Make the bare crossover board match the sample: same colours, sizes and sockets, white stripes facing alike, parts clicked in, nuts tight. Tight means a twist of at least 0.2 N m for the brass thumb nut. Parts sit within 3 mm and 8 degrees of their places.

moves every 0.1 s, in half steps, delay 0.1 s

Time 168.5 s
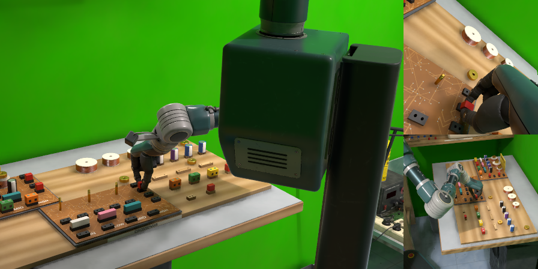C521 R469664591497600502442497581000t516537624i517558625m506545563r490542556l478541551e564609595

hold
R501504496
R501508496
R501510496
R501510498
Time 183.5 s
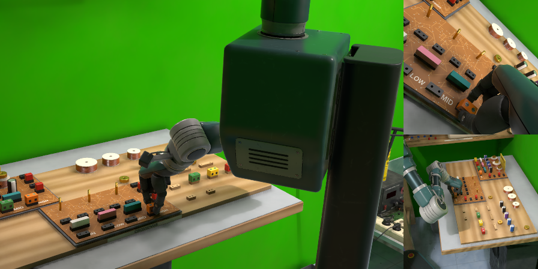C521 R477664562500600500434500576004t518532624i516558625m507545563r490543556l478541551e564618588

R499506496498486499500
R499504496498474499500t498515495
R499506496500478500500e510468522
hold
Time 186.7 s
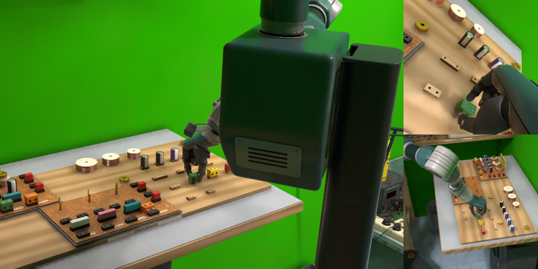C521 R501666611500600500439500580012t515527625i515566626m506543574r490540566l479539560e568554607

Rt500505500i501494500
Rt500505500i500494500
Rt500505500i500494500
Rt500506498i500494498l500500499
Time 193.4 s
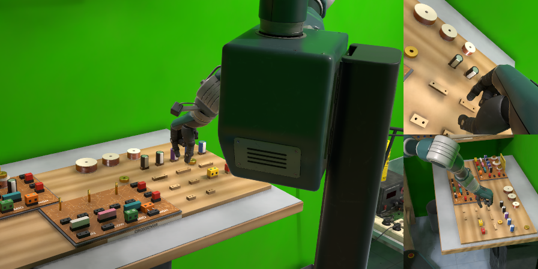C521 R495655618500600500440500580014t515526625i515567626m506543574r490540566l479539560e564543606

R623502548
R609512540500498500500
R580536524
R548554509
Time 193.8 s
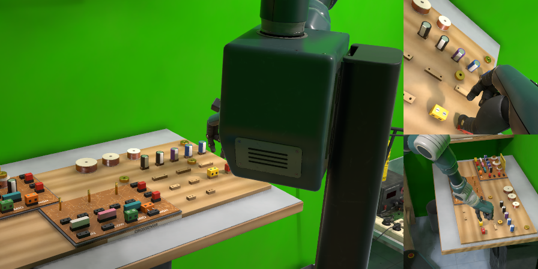C521 R519655628499600500439499580014t515526625i515567626m506543574r490540566l479539560e572534600

R520552502
R504534499
R499516496
hold
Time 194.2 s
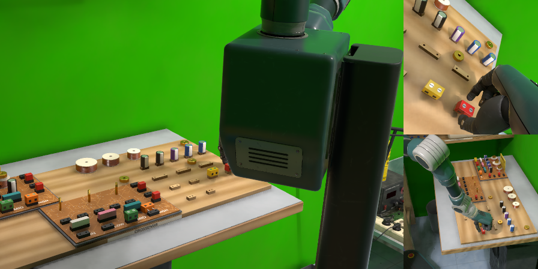C521 R525665630499600500439500579014t515526625i515567626m506543574r490540566l479539560e575542602

hold
hold
Rt500506500i500495500
hold
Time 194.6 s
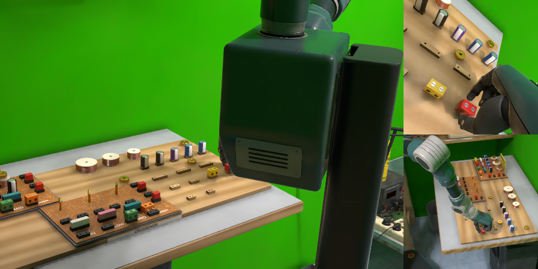C521 R525666630499600500439500579014t515527625i515567626m506543574r490540566l479539560e575543602

Rt500506500i500494500
Rt500506500i500494500
Rt500505500i500494500
Rt500502499i500497499
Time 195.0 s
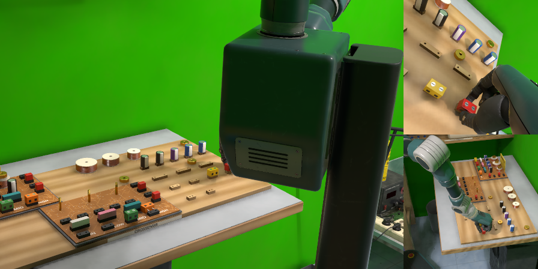C521 R525666630500600500439499579004t515533625i515561626m506543574r490540566l479539560e575543602

Rt500508497i501493497r500501499l500500499
Rt501514495i502487495m500500497r500500497l500500497
Rt502519494i503483494l501500497
Rt502518494r500500497
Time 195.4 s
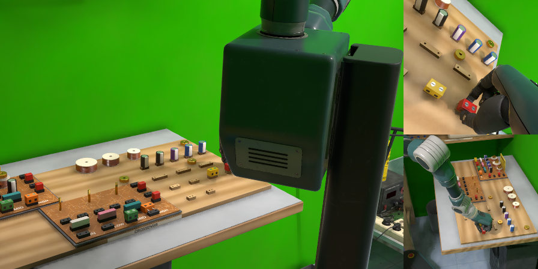C521 R525666630500600500439500579003t515534624i516560625m506544573r490540565l479539558e575543602

Rm500500497r500500497l501501497
Rm500500497
Rm500500497r500500497e504506499
Rm500500497r500500497l500500498e511508497
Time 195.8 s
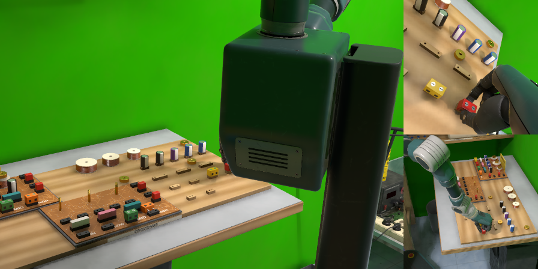C521 R525666630500600500439500579003t515534624i516559625m506544569r490540561l479540555e575543602

R498488499
R499476497m500500497r500501497l500500498e516488490
R497456497
R489438494m500500497l500501498
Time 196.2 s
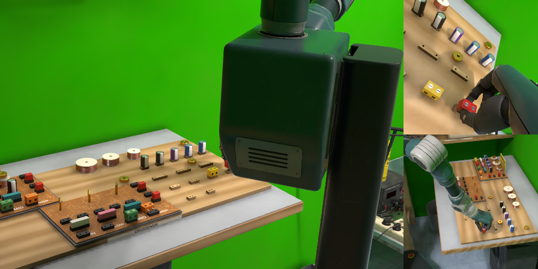C521 R525663630500600500439499579003t515534624i516559625m506544566r490540558l479540553e577542601

R461438490
R422452481m500501498r500501499l500501499
R389476472
R374494467
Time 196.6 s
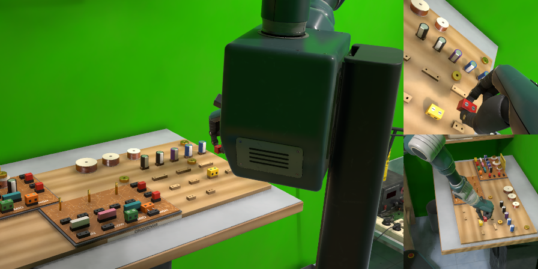C521 R515652627499600501439499579003t515534624i516559625m506545563r490541557l478541551e574534599

R375502457r499502499l500501500e460562533
R381500446
R394498438
R408498439
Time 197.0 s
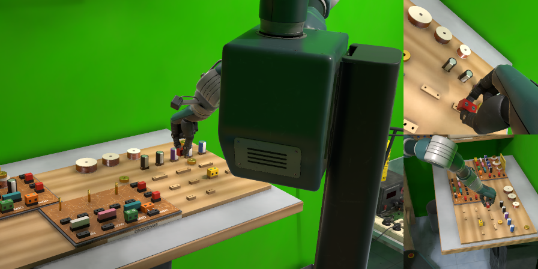C521 R490652618500600500439500579003t515534624i516559625m506545563r490543556l478542551e566545605

R417498437e517692493
R415496424e491708476
R407494405e450694467
R416496391
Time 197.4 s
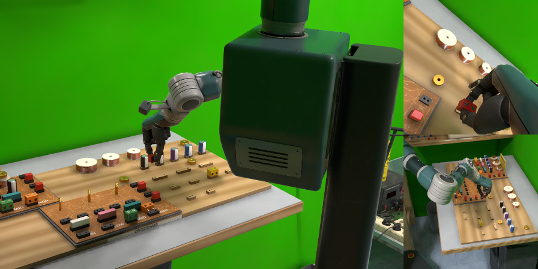C521 R472652605500600500439500579003t515534624i516559625m506545563r490543556l478542551e569582605

R431498383
R448500376
R459500373
R468500372e418572448
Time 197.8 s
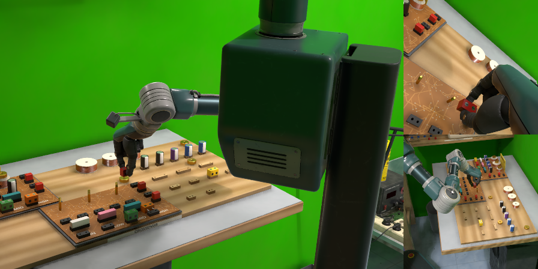C521 R458651581500600500439500579003t515534624i516559625m506545563r490543556l478542551e552611596

R474500372e419562444
R485500371e426556438
R493508378e440554432
R497526405e468548437
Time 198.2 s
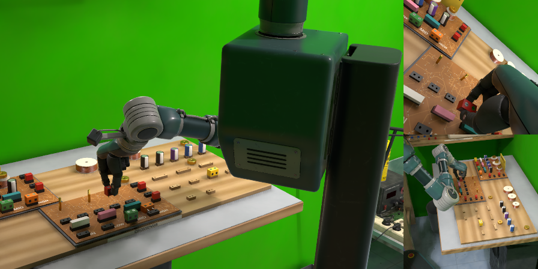C521 R454651555499600500439499579003t515534624i516559625m506545563r490543556l478542551e535625584

R500542437
R504546470
R503536490t503518494
R503520499
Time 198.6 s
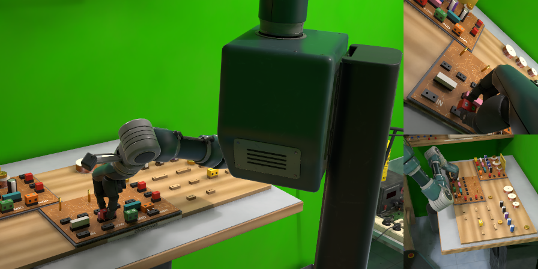C521 R453659544500600500439499579003t515534624i516559625m506545563r490543556l478542551e531633574

hold
hold
R500500494502500501500
R501502492503500503500
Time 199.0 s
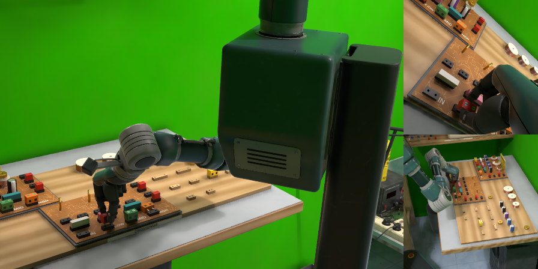C521 R454661544500600500439499579003t515534624i516559625m506545563r490543556l478542551e533633574

R502504494503500503500
R503506499
R502508501
R501508498
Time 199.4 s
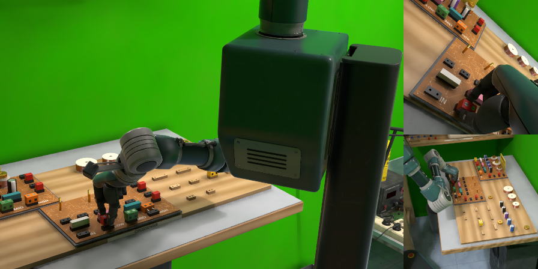C521 R454662543498600502439497579003t515534624i516559625m506545563r490543556l478542551e533633573

hold
R501502496
hold
hold
R501504498
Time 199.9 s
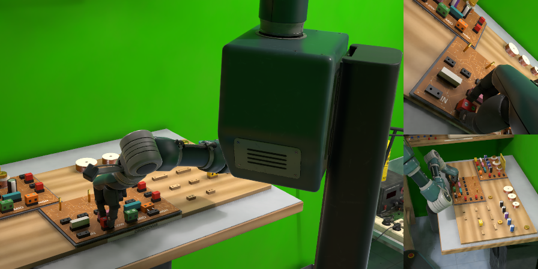C521 R454663543498600502439497579003t515534624i516559625m506545563r490543556l478542551e533634573

R499508497
R501510498
R501510496
hold
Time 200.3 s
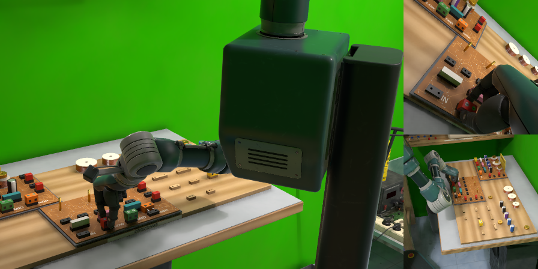C521 R454664543498600502439497579003t515534624i516559625m506545563r490543556l478542551e534634573

R499510497
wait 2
R499504496t503513496i502488496
R499498496t501504499i501496499
R499494496t500499500i500501500
R499490496t500499500
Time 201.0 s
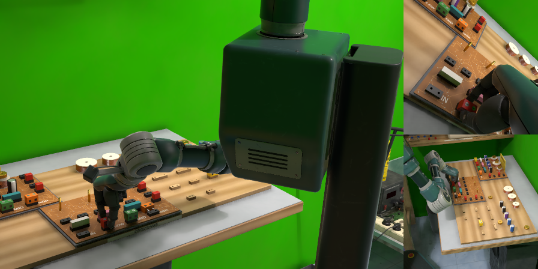C521 R454664543498600502439497579004t515534624i516560625m506545563r490543556l478542551e534634573

R501478496t500498500i499501500
R502464501t500498500i499502500
R503454524t500495500i499505500m500500502r500499501l500499501
R504454552i500505500m500501504r500499502l500500503e510470541
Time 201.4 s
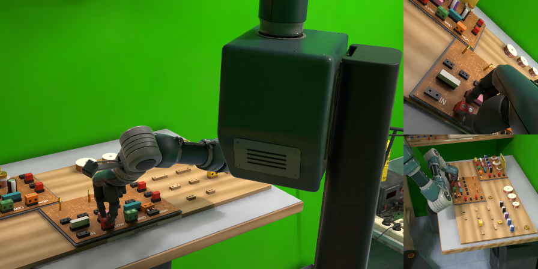C521 R453660543498600502439497579007t514531625i515562626m506545563r490543556l478542551e532633573

R508472587m500499506r500498506l500499504e535456560
R513490609m500497506r500499504l501497504e558448567
R523500623m500499506r500499507l501498505e576438569
R533498626500500500500m500500505e585426568
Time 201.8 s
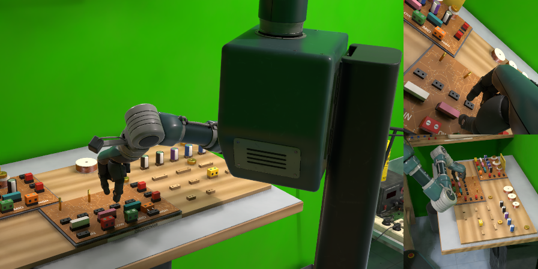C521 R455654559498600502439498579013t514527625i515567626m506544569r490541561l478540555e538626584

R545498626m500500502e593414564
R557500624m500500502r500500502l501500502e595400556
R571500618500500500500e598378553
R583498607e591348549
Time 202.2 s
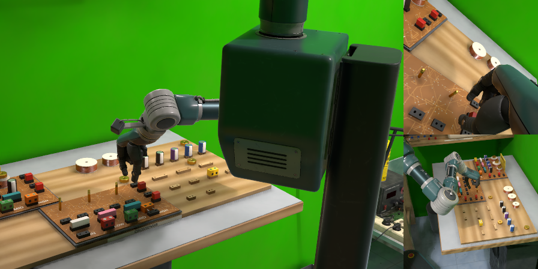C521 R463654586499600502439498579013t514527625i515567626m506543573r490541565l478539559e557609597

R585498587e566328543
R579496568
R579498555e489288526
R592498553499500497500e464294507
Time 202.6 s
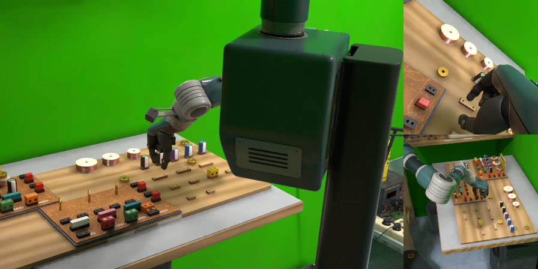C521 R480654605499600501439498579013t514527625i515567626m506543574r490541566l479539560e571575605

R610498555e473326487
R624498551
R618510538
R585536523
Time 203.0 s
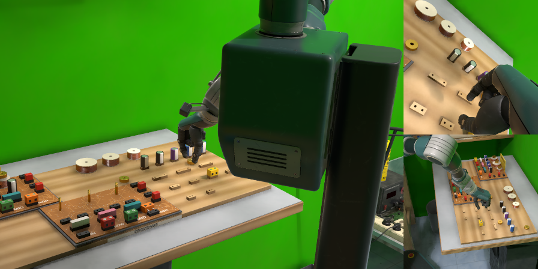C521 R501654616500600501439499579013t514527625i515567626m506543574r490541566l479539560e566540604

R547556511
R518556504
R504538499
R499518497
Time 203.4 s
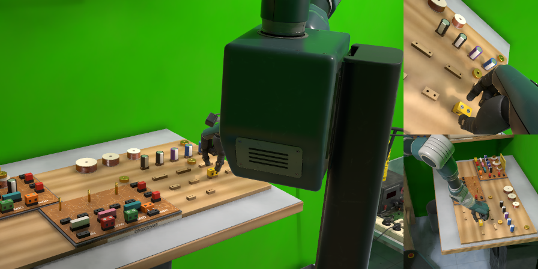C521 R513663620499600500439499579013t514527625i515567626m506543574r490541566l479539560e570544604

hold
hold
hold
Rt501506500i500494500
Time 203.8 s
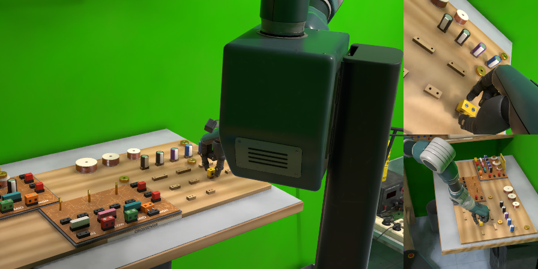C521 R513666620500600501439499579013t514527625i515567626m506543574r490541566l479539560e570546605

hold
Rt500506500i500493500
Rt500505500i501493500
Rt500501500
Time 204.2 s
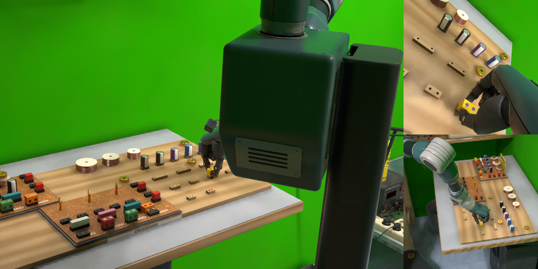C521 R513666620500600501439499579005t515532625i515561626m506543574r490541566l479539560e570546605

Rt501506498i501493498r500500499l500500499
Rt501513495i502488495m500500497r500500497l500500497
Rt502520493i503484493
R501494496m500500497r500500497
